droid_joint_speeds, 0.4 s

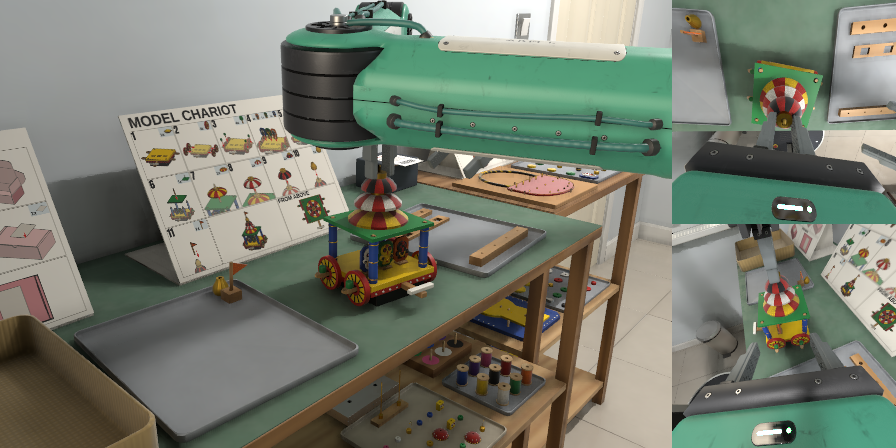R joints 78 59 -84 114 -72 34 -30, 575 -125 182, 26 80 -54, 95 -31 0, 75. L joints 92 19 -85 86 92 -95 49, 622 31 200, 0 -1 -100, -31 -95 1, 23. Torso joints 616. Base. Camera 130 815 436, 56 -76 -33, -81 -59 0

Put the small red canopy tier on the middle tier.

[0.00, 0.00, 0.00, 0.00, 0.00, 0.00, 0.00, 0.32, 0.00, 0.00, 0.00, 0.00, 0.00, -0.01, 0.00, 0.62, 0.000, 0.000, 0.000, 0.000]
